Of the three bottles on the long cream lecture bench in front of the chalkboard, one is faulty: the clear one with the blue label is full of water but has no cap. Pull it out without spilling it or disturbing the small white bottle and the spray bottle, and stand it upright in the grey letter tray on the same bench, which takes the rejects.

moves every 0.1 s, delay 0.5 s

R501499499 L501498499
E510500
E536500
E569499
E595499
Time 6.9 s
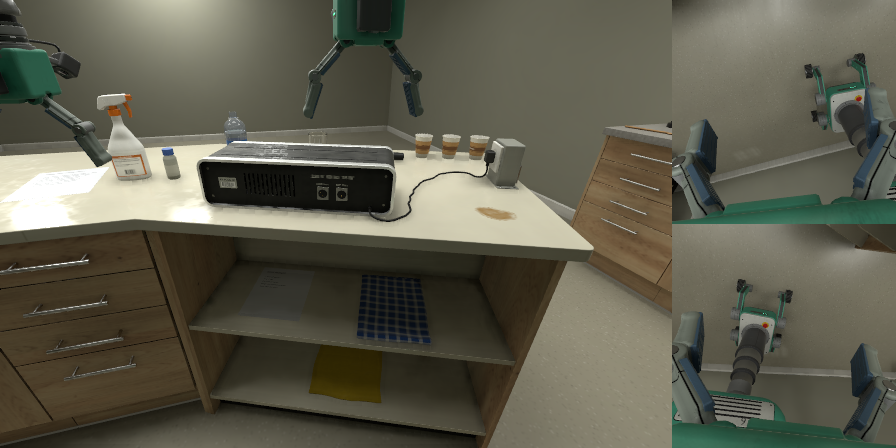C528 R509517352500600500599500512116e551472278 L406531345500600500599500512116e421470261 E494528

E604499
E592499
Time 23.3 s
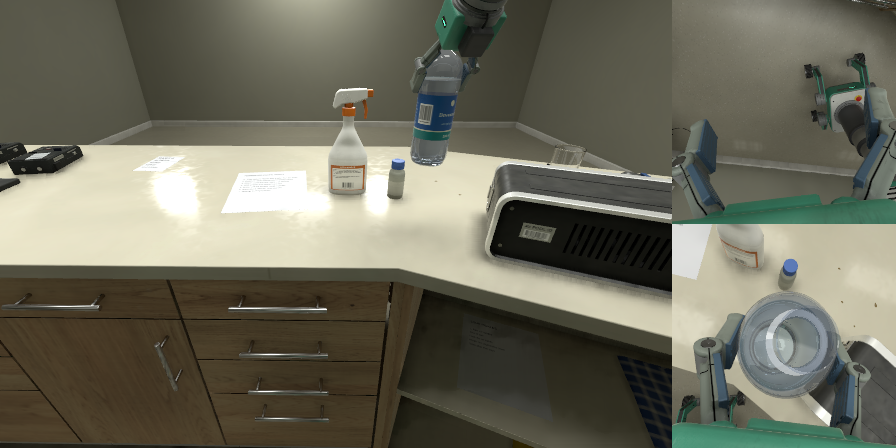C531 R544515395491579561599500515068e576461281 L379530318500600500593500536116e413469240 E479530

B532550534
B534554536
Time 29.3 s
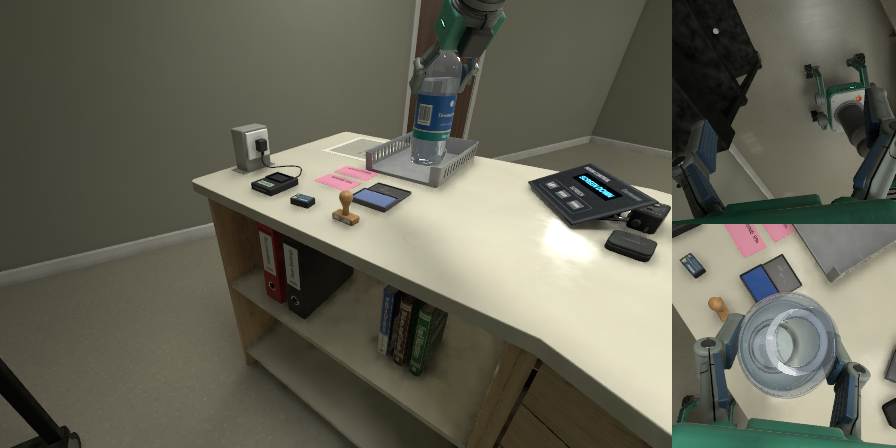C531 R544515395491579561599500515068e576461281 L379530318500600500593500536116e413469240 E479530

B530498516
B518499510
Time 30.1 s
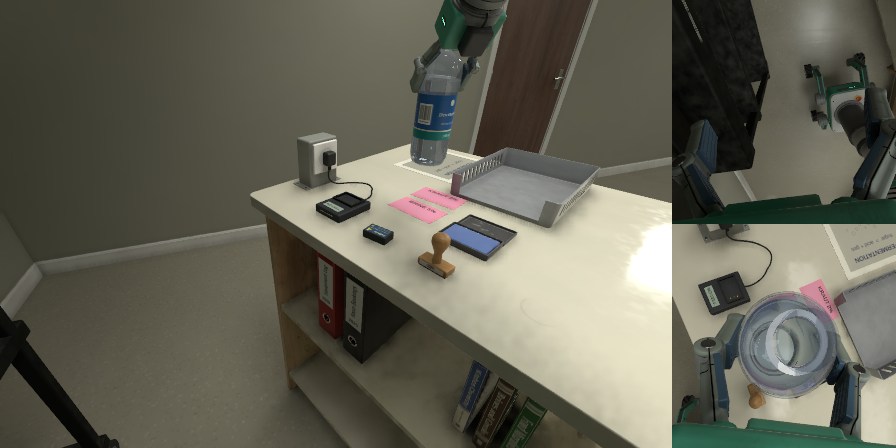C531 R544515394491579560599500515068e577460280 L379531317500600500593500536116e414468238 E479530

hold
R501496498
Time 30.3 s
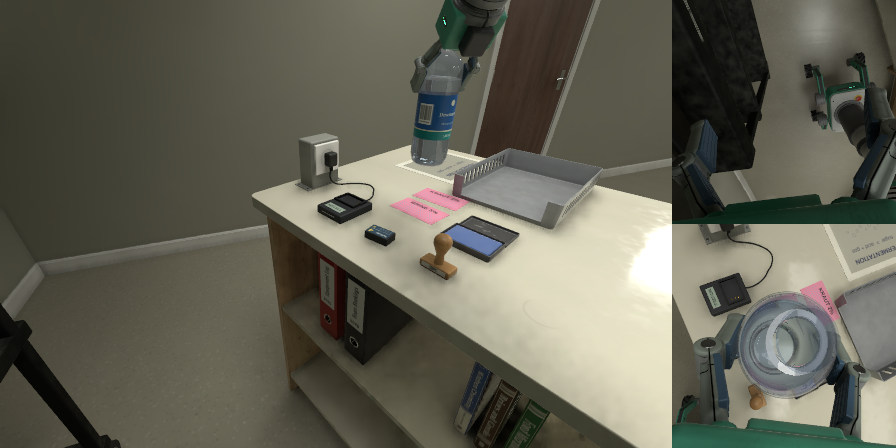C530 R544515394491579561599500515068e577461281 L379530318500600500593500536116e414469240 E479530

R509498503500502500500
R519500508500504500500
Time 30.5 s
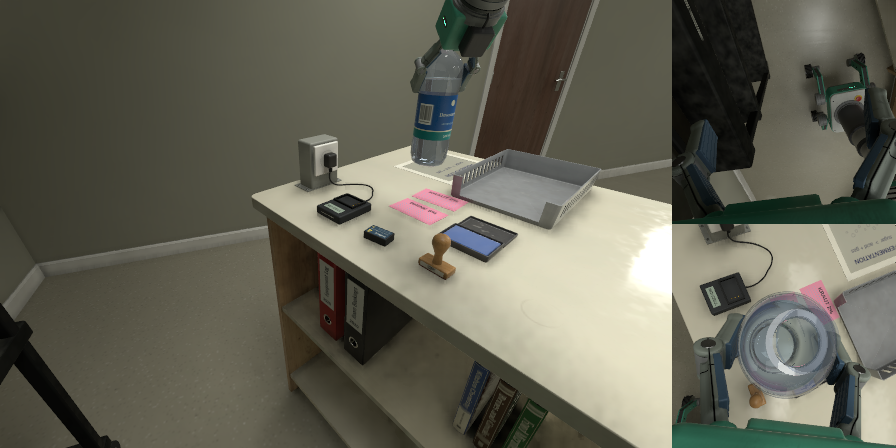C531 R544515395491579561599500515068e577461281 L379530318500600500593500536116e414469240 E479530

R529500513500505500500
R535500515500506500500
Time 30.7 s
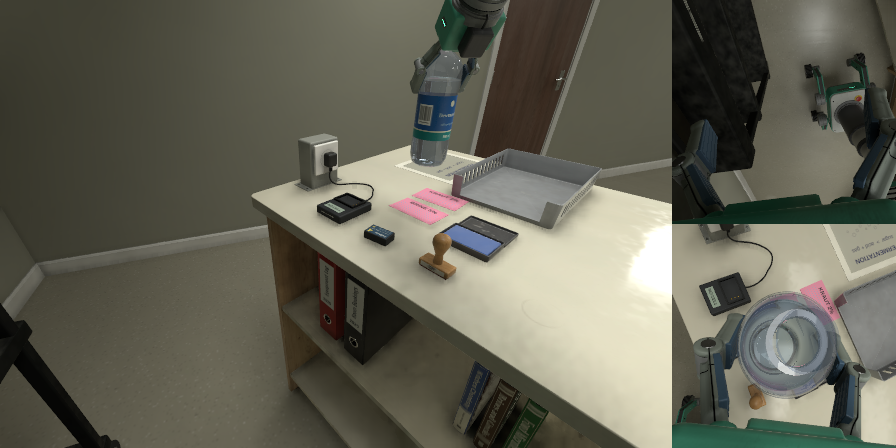C531 R544515395491579561599500515068e577461281 L379530318500600500593500536116e414469240 E479530

R540501518501507500500
R544502521501508500500
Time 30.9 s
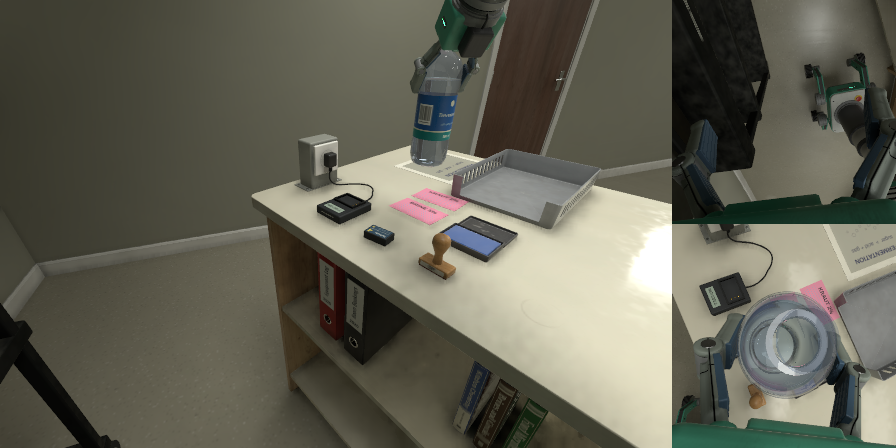C531 R544515395491579561599500515068e577461281 L379530318500600500593500536116e414469240 E479530

R546502522501508500500
R547502523500508499500
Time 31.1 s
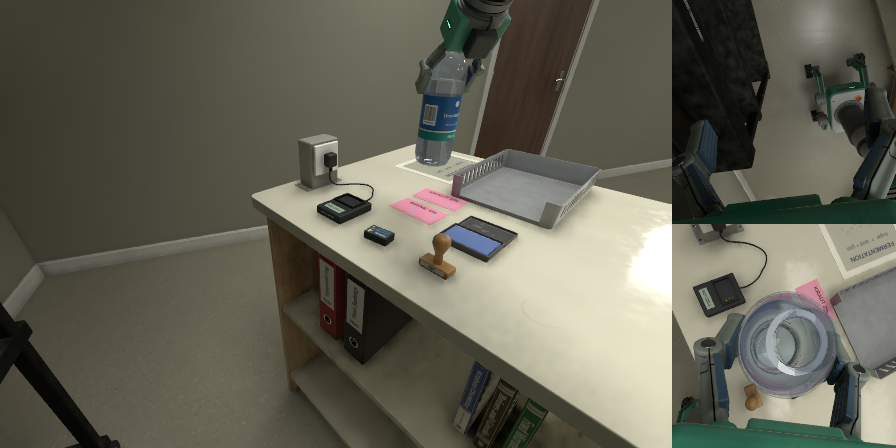C531 R549516398493579561599500511068e579462284 L379530318500600500593500536116e414469240 E479530

R548501523500509499500
R547501522501509500500
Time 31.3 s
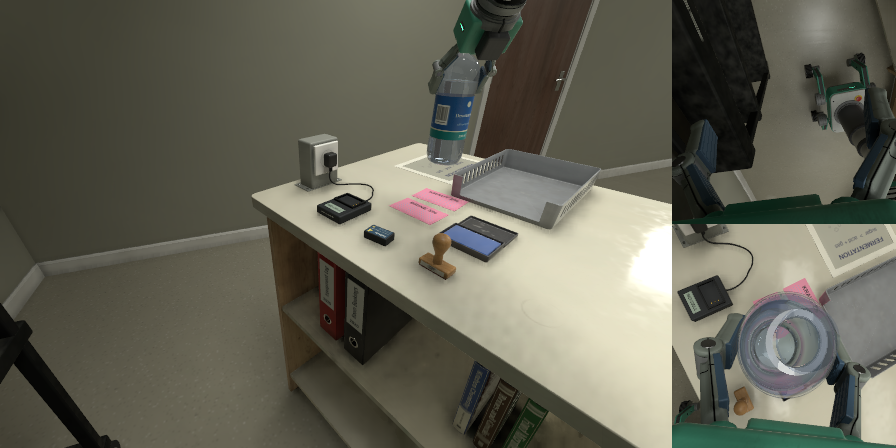C531 R555516401495579561600500508068e579463285 L379530318500600500593500536116e414469240 E479530

R547501522501509500500
R546501522501508500500
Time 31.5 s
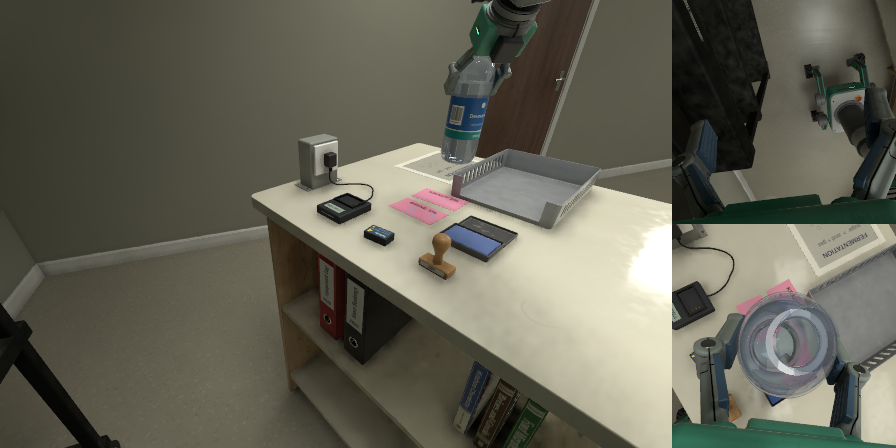C531 R567518407499579561600501501068e583466291 L379530318500600500593500536116e414469240 E479530

R546501523501508499500
R546503522501508499500
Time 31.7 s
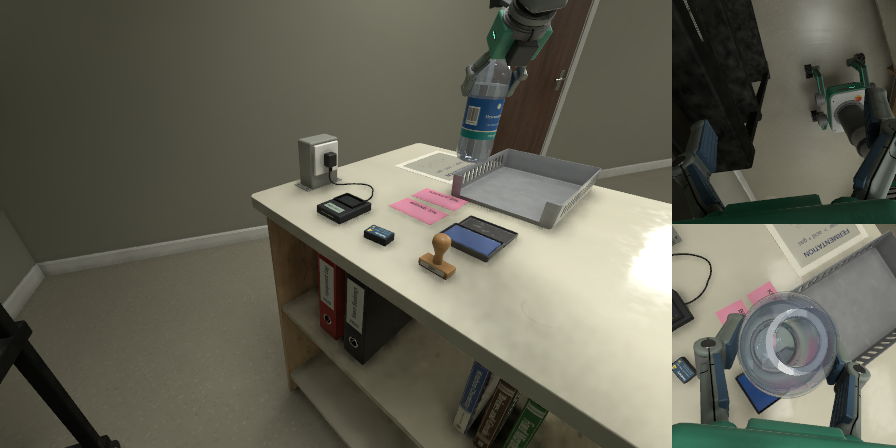C531 R575519411502579561600500496068e584468293 L379530318500600500593500536116e414469240 E479530

R545507521501508500500
R543512521501507500500
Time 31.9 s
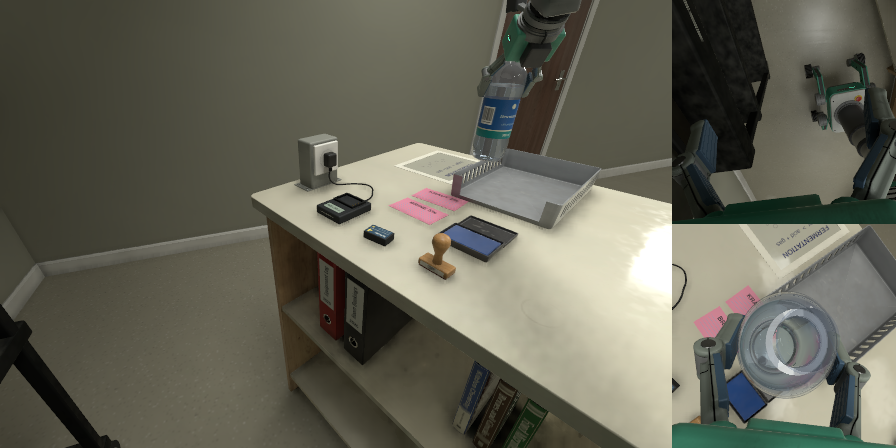C531 R585520417506579561599500490068e586471298 L379530318500600500593500536116e414469240 E479530

R539521518
R533530515501502499500
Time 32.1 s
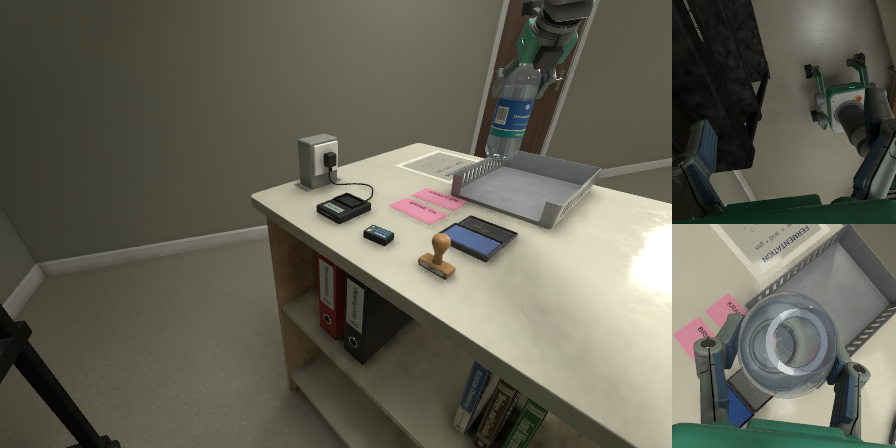C531 R598521423511579560598500482068e590479306 L379530318500600500593500536116e414469239 E479530

R523534510
R514534505
